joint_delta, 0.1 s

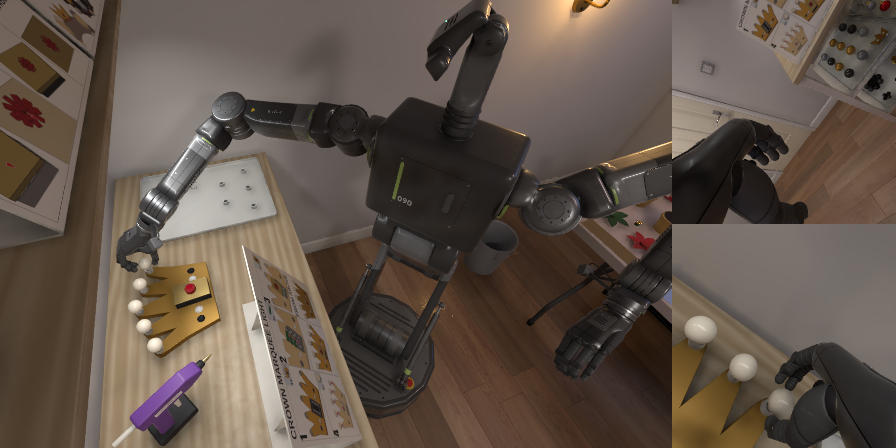R joints 52 80 -78 77 54 -39 58, 434 -630 64, -1 0 -100, 78 -63 0, 38, tips 15 20 124, 24 73 125, 7 73 125, -10 40 64, -22 39 58. L joints 39 138 -114 139 57 26 -30, 113 434 162, 36 27 -89, -77 63 -11, 60, tips 15 -9 124, 21 -84 125, 4 -84 125, -12 -85 122, -27 -84 111. Torso joints 374. Base. Camera 632 90 896, -58 -31 -75, -53 85 5

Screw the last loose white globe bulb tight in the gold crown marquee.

R496511495464671591224501t500500500i500500500m500500500r500500501l500500501 L500500500500501499500500t500500500i500500500m500500500r500499500l499497498 B500500500
